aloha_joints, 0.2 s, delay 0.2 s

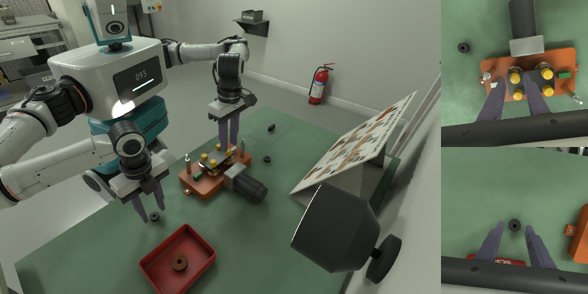R joints 86 67 -83 128 -89 93 -103, 353 -268 39, 0 0 -100, 29 96 0, 44. L joints 97 14 -83 87 -84 99 57, 456 15 114, 1 0 -100, -29 -96 0, 36. Torso joints 241. Base. Camera 692 -508 575, -35 69 -64, 89 45 -1
[1.687, 0.236, -1.447, 1.512, -1.471, 1.725, 0.999, 0.28, 1.503, 1.175, -1.450, 2.229, -1.553, 1.631, -1.796, 0.34, 0.241, 0.000, 0.000, 0.000]

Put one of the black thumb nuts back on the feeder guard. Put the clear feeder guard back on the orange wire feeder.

[1.734, 0.291, -1.418, 1.514, -1.429, 1.773, 1.083, 0.28, 1.503, 1.175, -1.449, 2.230, -1.553, 1.631, -1.796, 0.34, 0.241, 0.000, 0.000, 0.000]
